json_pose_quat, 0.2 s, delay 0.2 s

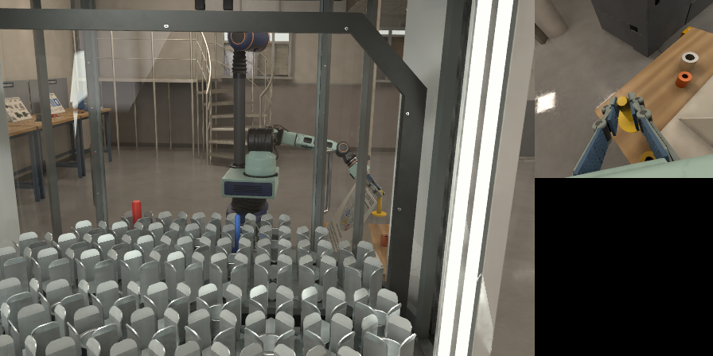R 584 295 185, 65 -32 -69, -45 -89 -1, 21. Base. Camera 214 -1937 779, -8 97 -23, 100 8 2
{"arm": {"position": [0.584, 0.295, 0.185], "rotation": [0.086, 0.893, -0.216, 0.385], "gripper": 0.021}, "base": [0.000, 0.000, 0.000]}

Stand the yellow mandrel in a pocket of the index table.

{"arm": {"position": [0.566, 0.270, 0.286], "rotation": [0.089, 0.892, -0.217, 0.386], "gripper": 0.000}}
